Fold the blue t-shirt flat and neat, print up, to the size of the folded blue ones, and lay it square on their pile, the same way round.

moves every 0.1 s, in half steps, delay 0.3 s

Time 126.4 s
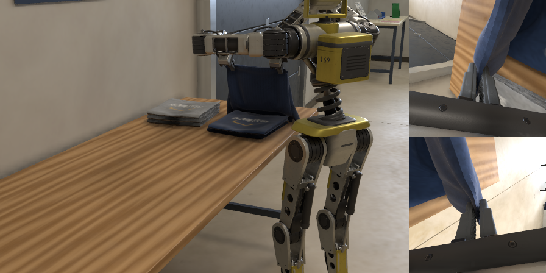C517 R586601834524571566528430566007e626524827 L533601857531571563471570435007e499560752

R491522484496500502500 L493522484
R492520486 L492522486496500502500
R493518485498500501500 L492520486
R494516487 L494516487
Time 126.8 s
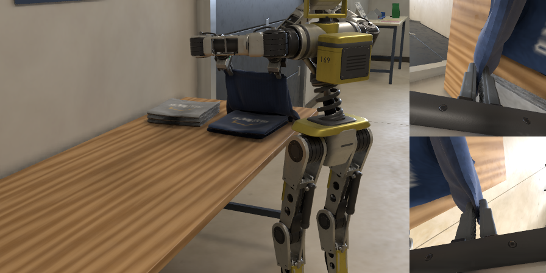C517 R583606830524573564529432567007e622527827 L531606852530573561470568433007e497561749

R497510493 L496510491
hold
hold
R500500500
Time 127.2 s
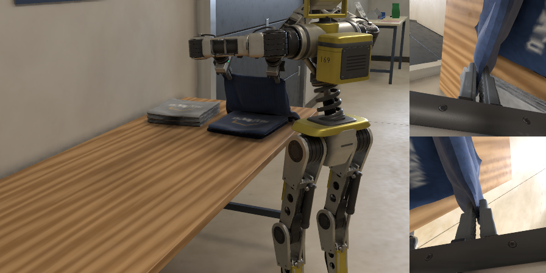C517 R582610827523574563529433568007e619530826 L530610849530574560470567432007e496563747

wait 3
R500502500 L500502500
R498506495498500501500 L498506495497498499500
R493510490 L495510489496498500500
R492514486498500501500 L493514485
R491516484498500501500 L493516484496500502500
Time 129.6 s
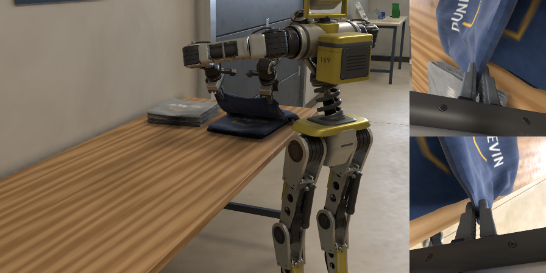C517 R572630807519581556532441574007e604546819 L520630830528581552468559426007e491568733

R486524473e488534488 L486526473496502502500e498504490
R486526473496498502500e494544492 L486524473e496502482
R487524475e493536490 L487522475496500502500e497502484
R489522476 L489522474496500500500e498504486
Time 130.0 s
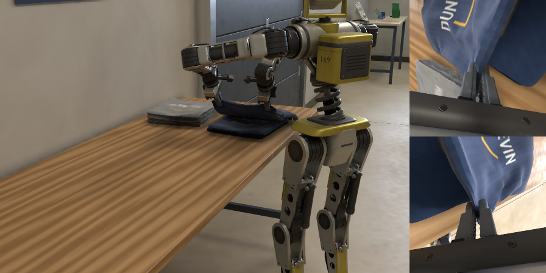C517 R568636801517582555533443575007e601553816 L517636824528582550468557424007e490570728

R488520477499500503500 L488520477
R488520479e495528489 L488520479
R489518481e498534490 L489518481498500501500
R490516483498498501500e498528490 L490516483
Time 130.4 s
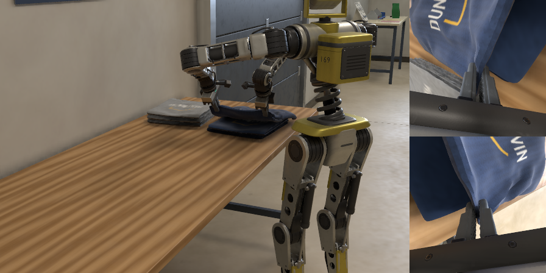C517 R566641796517583553533444576007e599561814 L514640819528583548467555423007e490571725

R493514484e495516489 L491514484498500501500
R494512487e496512491 L493512485
R496506491 L496506491
R498502496
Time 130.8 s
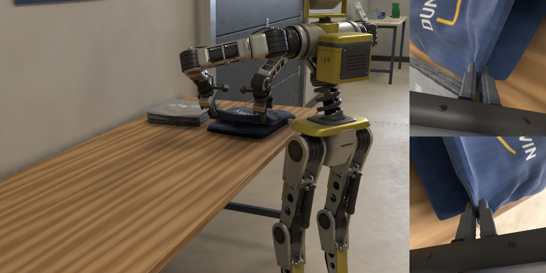C517 R563645792516584553533445577007e598567811 L512645814528583548467555423007e489572722

L500500500498500501500
hold
hold
hold
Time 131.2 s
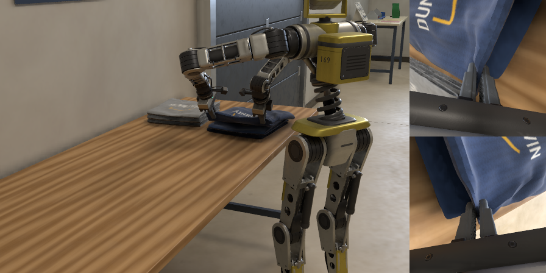C517 R562647790515584553533445577007e597569809 L511647812528584547467554423007e489572720

R498500496498502501500 L497502497500502500500
R495502494 L494504492
R492504488502502499500 L492506488502500499500
R493506484e495522485 L492506486
R493508484503500501500e494526483 L491508484502500499500
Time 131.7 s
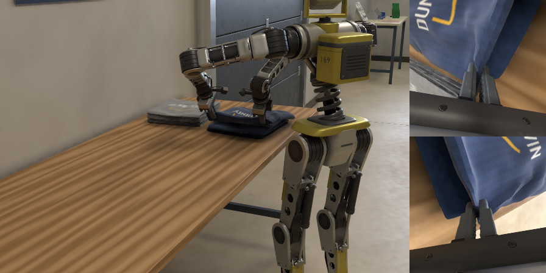C517 R562647790515584552533446577007e597569809 L511647812528584547467554423007e489572720

R492510486503498501500e497526484 L491510484501500497500
R492512486504498500500e502536484 L493512485503502497500
R492512488504498500500e504542485 L494512487
R495510489504498500500e508538488 L495512489501500497500
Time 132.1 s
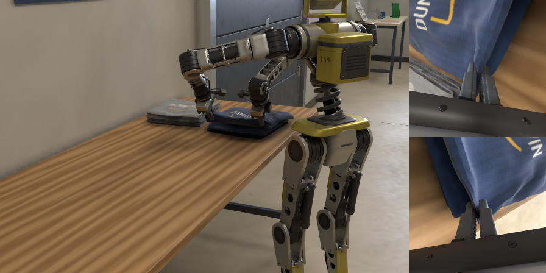C517 R561648787516583553534445576007e596572806 L509648809528583548467556424007e489573717

R499508492e506530489 L495508494503500497500
R498506496502500499500e503518492
hold
L499502498
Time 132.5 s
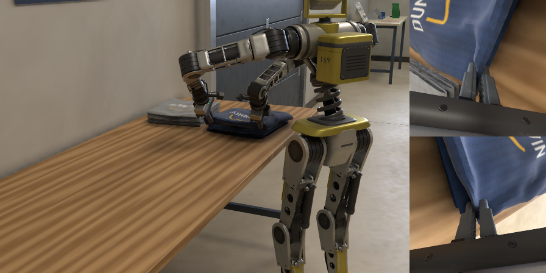C517 R559650784515581556533442575007e596580803 L508651807531581549468558425007e489574715

hold
hold
hold
R499498498498498501508 L499500498496500502509
R499496498495498502520 L499498498495500502521
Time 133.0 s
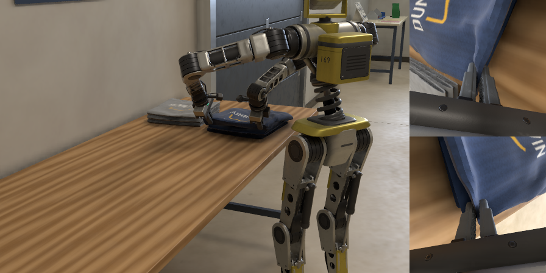C517 R559651784516581557533441574008e597582802 L507651806532580551468559426007e489575714

R499494498494500505500 L499496498493500503500
R500490500492500506510 L500490500491500504510
R499486498489500505500 L499486498489502505500
R498482495488500503507 L498480496489500505507
R496476491487500506500 L497474493485500507500
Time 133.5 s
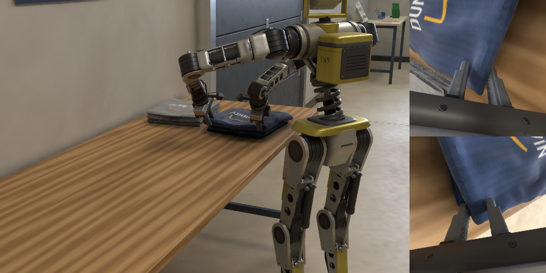C517 R559650783514583555533444576028e598582804 L507651806530582548467556424028e489574714

R495470489484500507505 L495470489484500507505
R497466493484500507500 L496464491484500507500
R497464493484500507510 L497462493484500507510
R498462496485500507500 L498462496484500507500
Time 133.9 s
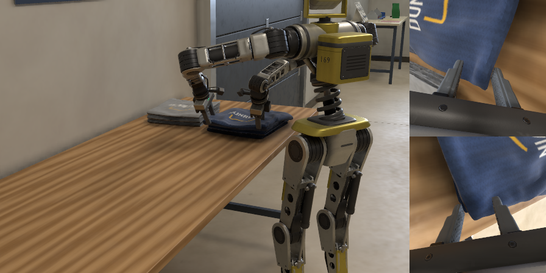C517 R558646782510587547535452581045e600580808 L506647805527588540465548419045e488570716

R500462500485500505510 L500464500485500507510
R501462502486500504500 L501462502487500506500
R502464504489500505500 L502462504489500505500
R502462505491500504500e512474521 L502462505488500503500
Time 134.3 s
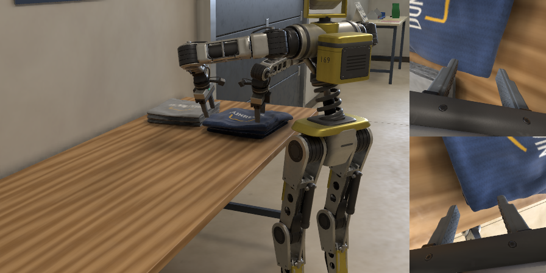C517 R558638781505593536537465586060e603577814 L506639803522593529463535414060e488566719

R503464507491500504500e510462522 L503464507490500502500
R502478505e507472515 L503476507
hold
L500500500
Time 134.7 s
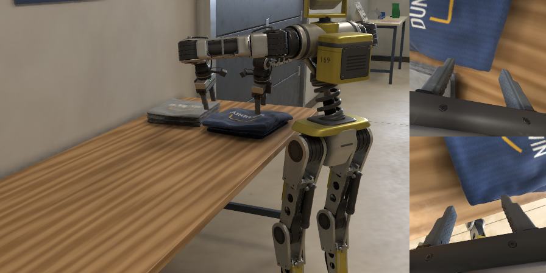C517 R558631781502596528538473588070e606573819 L506632803518596522462527412070e488562723

hold
R501500502 L503500501
R504496509 L506496508
R506492517501500502500 L511492515499502498500
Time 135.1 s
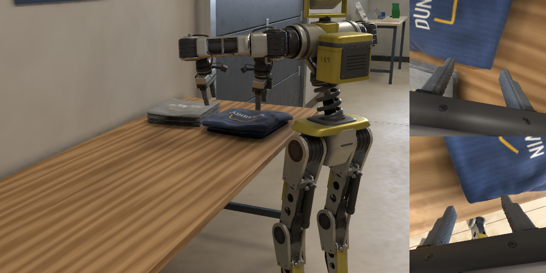C517 R558627782501597525539476589070e607569821 L506627804518597518462524411070e488560724

R507488525503498501500 L514488522501502497500
R509486529503498501500 L516486526501502497500
R512484532505498502500 L521484528502500495500
R512484536 L523484531502500495500
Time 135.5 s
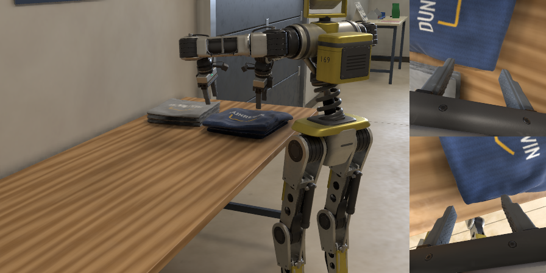C517 R559626784500597526539476589070e608569822 L508626807519597518461524411070e488560726

R513482538505500502500 L525482535502502495500e509490535
R514480542506498504500 L527480536499502494500
R514478546506498504500 L528478538501502493500
R515476548506498504500 L530476541501502493500
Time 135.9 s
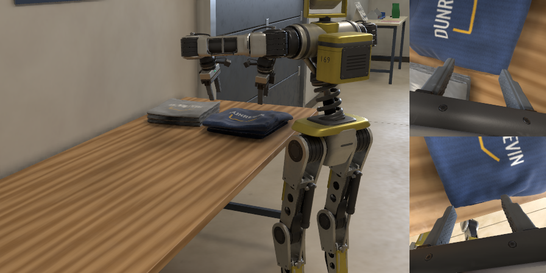C517 R562623792499596529538474589070e613566826 L513623813522596519461527412070e490560731

R516476550506498504500 L531476545501502493500
R517476552506498504500 L532474547502502495500
R518474554506498504500 L534474546504502494500
R518474554506498504500 L534474546503502492500
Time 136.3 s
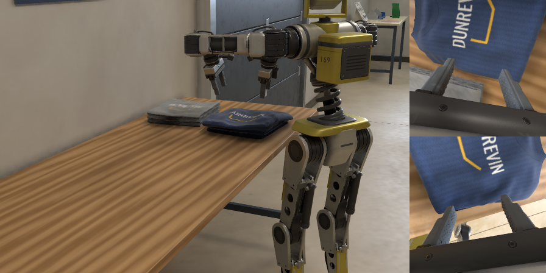C517 R565618802495594533537471588070e620562831 L519618822527594519461529412070e492558739

R518474555506498504500 L532474547501502493500
R518474555508498503500 L533474549501502493500
R518474554508498503500 L535474548503502492500
R517474552505498502500 L533474544503502492500
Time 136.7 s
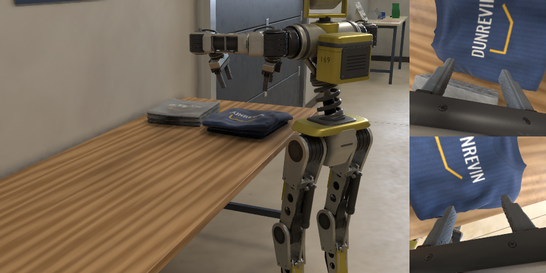C517 R569612813492592537537468587070e629558836 L526612832533592520462532414070e497558748

R518476549505500502500 L530476543501502493500
R518476549506500504500 L530476543501502493500
R514478546506498504500 L530478541502502495500
R513480544506498504500 L528480538502502495500
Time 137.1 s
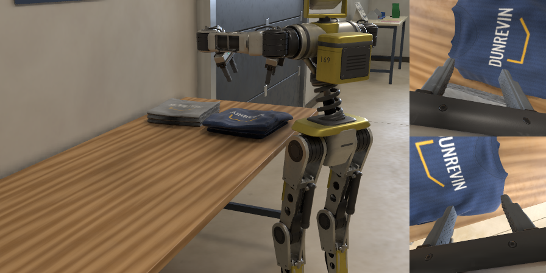C517 R572607824489591541536465586070e639554839 L532607841537590521462535414070e503557758

R514480540505498502500 L525482535502500495500
R513482538505498502500 L521482532502500495500
R510484533 L519482529502502495500
R509486531503500503500 L519486527
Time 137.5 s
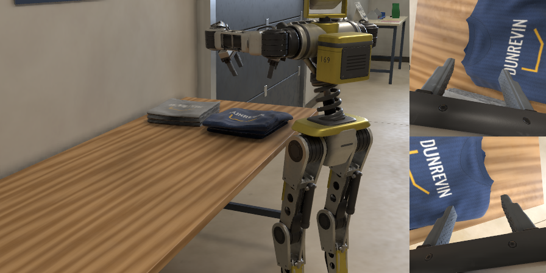C517 R576602835486588545537462585070e648552841 L539602851542588521462538415070e512556766

R509488525 L517488523501500497500
R507490521503500501500 L513490518501500497500
R503494512503498501500 L507494510
hold
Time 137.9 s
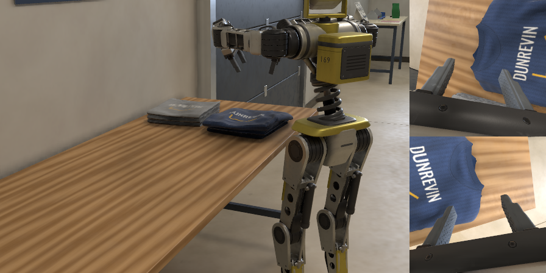C517 R578599842485587548536460584070e654550841 L544599857545587521463540416070e520555773

R500500500
hold
B500500498
B500500489
B500500472
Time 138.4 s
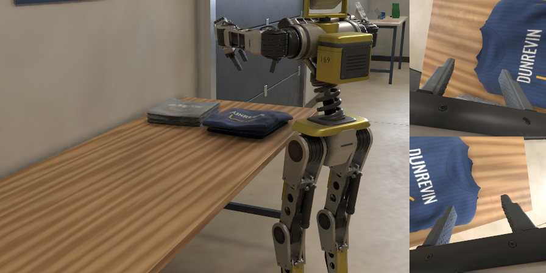C517 R579597844484586549536459584070e656550841 L545597859546586522463541416070e523554775

R503500501 L503500503 B500500456
B500500448
R503500501 B500500452
B500500465
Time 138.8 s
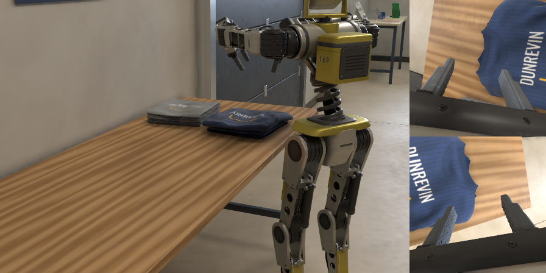C517 R581597845485586549538459583070e660550840 L548597860547586521462541417070e525554778

B500500484
R497500499 L495500498
hold
R497500499
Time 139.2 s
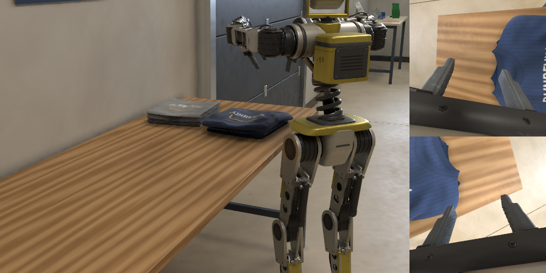C517 R600597849492586551550459576070e675550832 L569597869549586513449541424070e534554790

hold
hold
hold
hold
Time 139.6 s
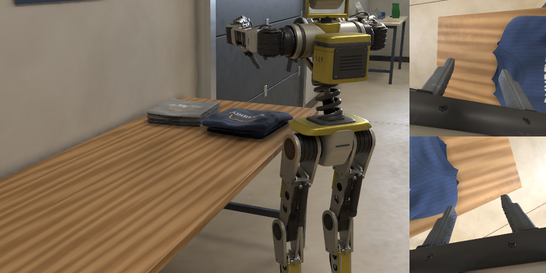C517 R600597849493586551550459576070e676550832 L569597869549586513449541424070e533554791

R500510500e500510500 L500508500e500510500
R500524500e500524500 L500524500e500524500
R500540500e500538500 L500540500e500538500
R500550500e500546500 L500550500e500546500
R500554500e500550500 L500554500e500550500
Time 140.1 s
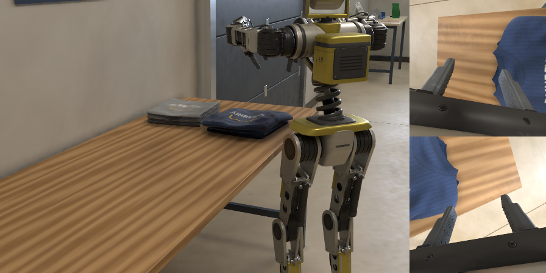C517 R600598849493586551550459576070e676550832 L569598869549586513449541424070e533555791

R500550500e500548500 L500550500e500548500
R500548500e500546500 L500548500e500546500
R500544500e500546500 L500544500e500544500
R500536500e500542500 L498534501e500540500
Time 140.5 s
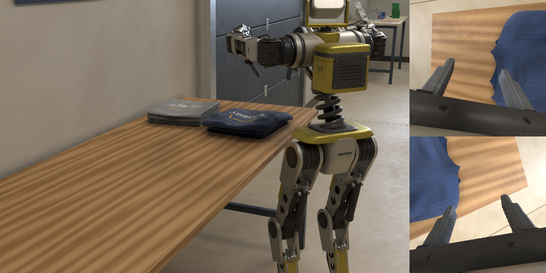C517 R600607849493586551550459576070e675560832 L569607869549586513449541424070e533565791

R500520500e500528500 L500520500e500528500
L500506500
hold
L500500500
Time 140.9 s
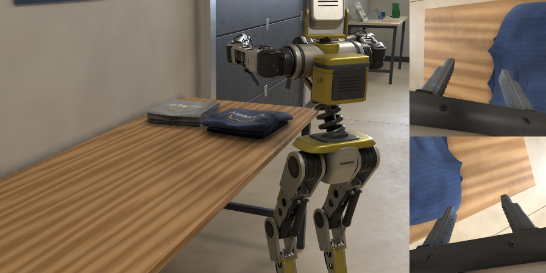C517 R600618849493586551550459576070e675570832 L569618869549586513449541424070e533574791

hold
hold
R498504501499496498480 L498504501500494500480
R498506501498490495500 L496506500497490499500
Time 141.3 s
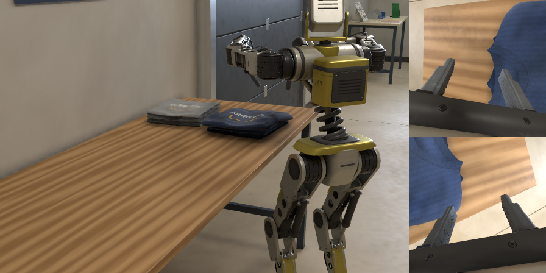C517 R600618849493586551550459576070e675571832 L569618869549586513449541424070e533575791

R496508502499488492500 L492508501495486498500
R495508504499488492500 L493508503495484498500
R495508504499484492500 L490508502495482498500
R495510502498482490500 L490510502495482498500
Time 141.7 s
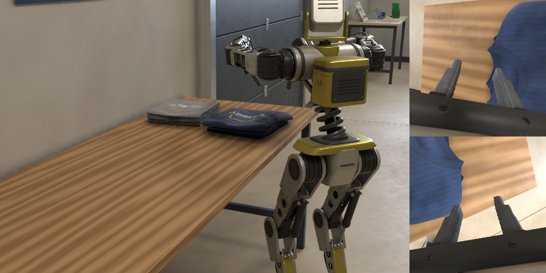C517 R600619849493586550547459578050e675571832 L569619869549586514452540422050e532576790

R495512502497482488500 L490512502495480498500
R493512503497480488500 L490512502495476498500
R493512503497478488500 L488512503495474498500
R493514503496478486500 L488514503495474498500
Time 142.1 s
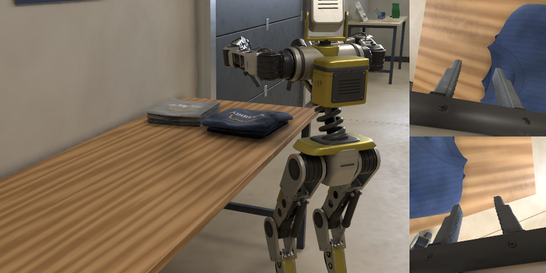C517 R599621850493588548535457583050e674571833 L567621870548586517463538415050e530577789

R492516506498478486500 L486516504492474497500
R492516506498476486500 L486514504492472497500
R491514504495474485500 L486514504492470497500
R491514504495474485500 L486516504492470497500
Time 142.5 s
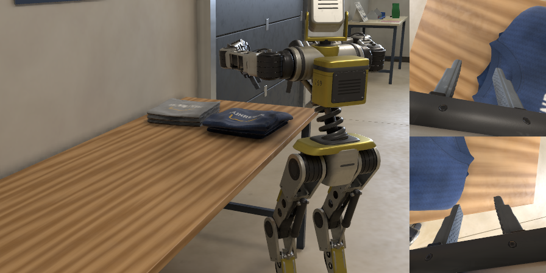C517 R597624850494589544517457589050e672571833 L565624870546586522480534408050e526578787

R492516506497472484500 L485516505492468497500
R492518506497472484500 L485516505492468497500
R492518506496472482500 L485518505492468497500
R491516504496472482500 L485518505492468497500
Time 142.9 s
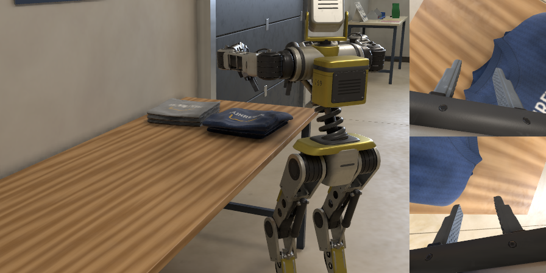C517 R595627851497591541495459591050e669572833 L562627871543586527502529404050e523579786

R489516505494472483500 L485516505491466495500
R490516507495472485500 L484516503491466495500
R492518506497472484500 L484518503490468498500
R492518506497472484500 L486518504490468498500
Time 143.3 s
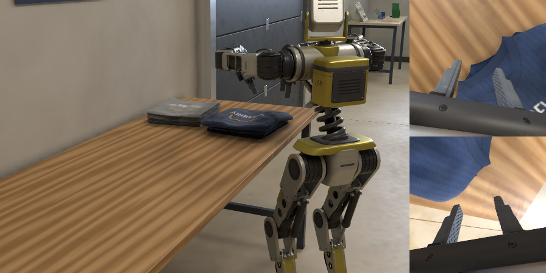C517 R593631853500592538470463588050e665572833 L558631872538587531526522406050e521580785

R491516504495472485500 L487516506492468497500
R492514506495472485500 L485516505492470497500
R491514504497474484500 L486516504492470497500
R491516504497476484500 L486516504492470497500
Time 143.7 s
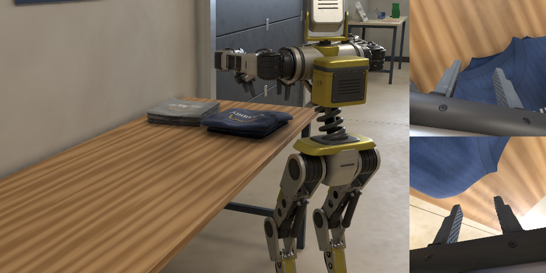C517 R591635854504593536448471581050e661572833 L555635873532589534549515414050e521580785

R492516506498476486500 L488514503493472499500
R492514506496476486500 L487514501493474499500
R493512503497478488500 L488512503495476498500
R493510503497480488500 L488512503495476498500
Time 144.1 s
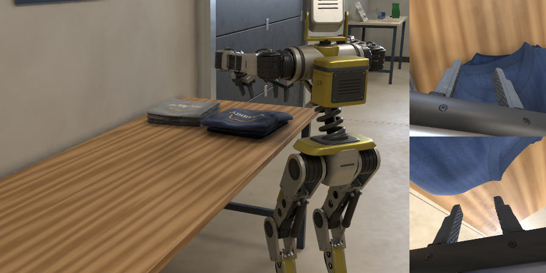C517 R590638855508594534432480571050e656573833 L552638874527590535566509425050e522580785

R494510505497482488500 L490512502495478498500
R495510504498484490500 L493510503495480498500
R496510502499484492500 L493510503495482498500
R495510502499486492500 L492508501495484498500
